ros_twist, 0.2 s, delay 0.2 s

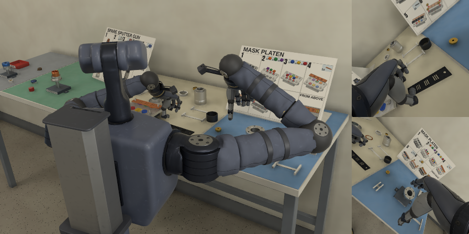R 449 -204 196, 0 0 -100, 100 0 0, 96, tips 15 -12 123, 21 106 124, 4 106 125, -13 107 122, -28 104 102. L 589 113 53, 1 0 -100, -98 21 -1, 28, tips 16 -17 107, 16 -77 108, 6 -43 74, -10 -40 66, -22 -39 60. Base. Camera -704 -544 785, 80 40 -45, 42 -91 -5

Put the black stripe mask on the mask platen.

right_twist: {linear: {x: 0.000, y: 0.000, z: 0.000}, angular: {x: 0.00, y: 0.00, z: 0.00}}
right_gripper: {position: 0.096}
right_thumb: {thumb_x: 0.000, thumb_y: 0.000, thumb_z: 0.000}
right_index: {index_x: 0.000, index_y: 0.000, index_z: 0.000}
right_middle: {middle_x: 0.000, middle_y: 0.000, middle_z: 0.000}
right_ring: {ring_x: 0.000, ring_y: 0.000, ring_z: 0.000}
right_little: {little_x: 0.000, little_y: 0.000, little_z: 0.000}
left_twist: {linear: {x: -0.013, y: -0.029, z: -0.006}, angular: {x: 0.01, y: -0.01, z: -0.05}}
left_gripper: {position: 0.028}
left_thumb: {thumb_x: 0.000, thumb_y: 0.000, thumb_z: 0.000}
left_index: {index_x: 0.000, index_y: 0.000, index_z: 0.000}
left_middle: {middle_x: 0.000, middle_y: 0.000, middle_z: 0.000}
left_ring: {ring_x: 0.000, ring_y: 0.000, ring_z: 0.000}
left_little: {little_x: 0.000, little_y: 0.000, little_z: 0.000}
cmd_vel: {linear: {x: 0.000, y: 0.000}, angular: {z: 0.00}}
